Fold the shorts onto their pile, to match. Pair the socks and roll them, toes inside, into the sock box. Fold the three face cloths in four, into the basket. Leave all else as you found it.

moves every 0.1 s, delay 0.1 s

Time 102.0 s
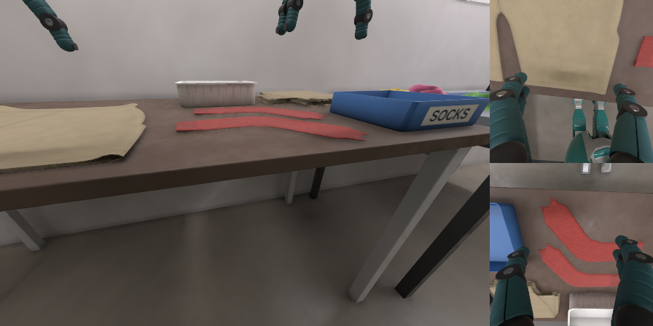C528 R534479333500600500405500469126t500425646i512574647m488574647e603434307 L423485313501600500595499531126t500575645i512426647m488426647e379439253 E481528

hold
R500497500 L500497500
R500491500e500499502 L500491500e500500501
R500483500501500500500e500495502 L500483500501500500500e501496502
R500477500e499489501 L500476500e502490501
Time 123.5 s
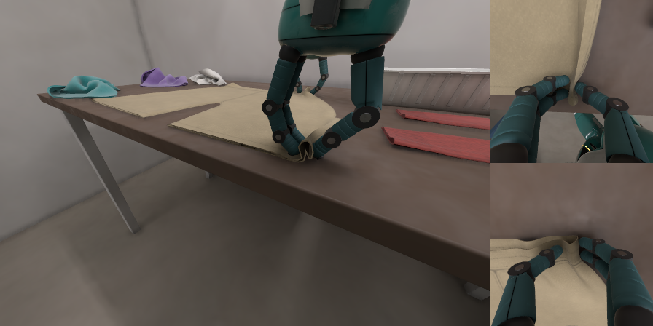C531 R555517400502600504583501444026t500478646i512520647m488521647e579462327 L520517294500600500583500445008t500514645i512489645m488489645e445460288 E478532

R498504502i500495500m500494500 L498503501t500484493i500510497m500510497
R498504502t500505500i500494500m500494500 Lt500480489i500514494m500514494
R498504501t500505500i500495500m500494500 L499502501i500513495m500513495
R498504501t500504500i500494499m500494499 L498502501t500483491i500513495m500512495
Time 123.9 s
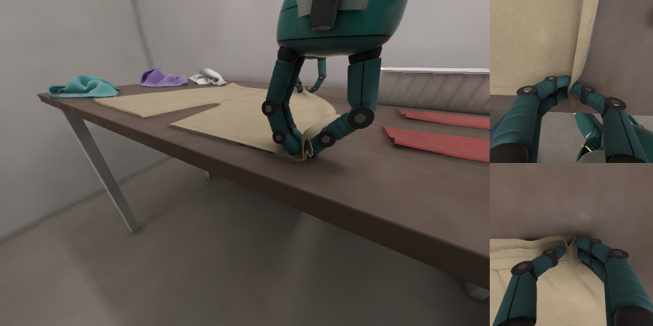C531 R554517400501600504583501444014t500483645i512514647m488516647e578462327 L519517294500600500583500445000t500508643i512492644m488492644e444460288 E478532

R498504502t500504500i500494499m500493499
R498504502t500504500 L498502501
Rt500504501i500495500m500494500
R500504501t500503501i500495500m500494500
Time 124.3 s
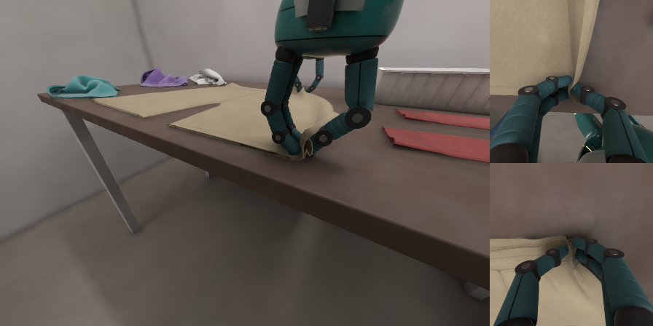C531 R553517401502600504583501444004t500488645i512509647m488511647e576462328 L519517295500600500583500445000t500508643i512493644m488493644e444460288 E478532

Rt500504501i500495500m500494500 Lt500483491
Rt500499500i500494499m500492499
Rt500499500i500493499m500492499 L499501501
R499502501m500491498 L497497502
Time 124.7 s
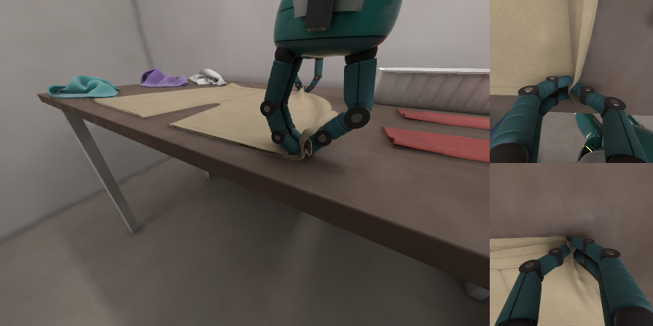C531 R553517401502600504583501445001t500489646i512506648m488508648e576462328 L519517295500600500583500445000t500508643i512493644m488493644e444460288 E478532

R497498502t500510496i500493496m500491495 L495492504
R496494503t500519491i500487493m500485492 L494488504t500483491m500512495
R496491503t500526486i500482489m500481489 L494486504
R496491503 L494487503
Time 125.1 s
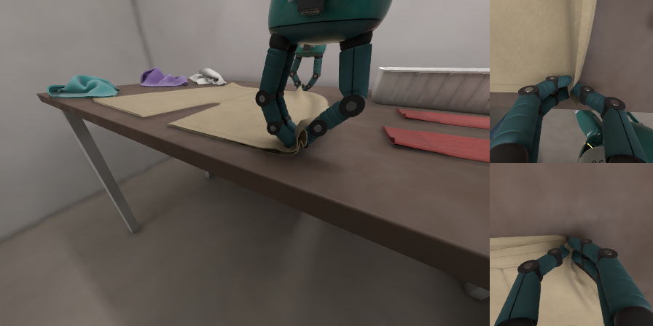C531 R552515401502600503583500445000t500490645i512503647m488505647e573461328 L517513296500600500583500445000t500508643i512492644m488493644e442457288 E478532

R496491503 L495487504i500513494
R496491503i500483491 L495487504
R497492502 L495488504
R498495501 L496493502
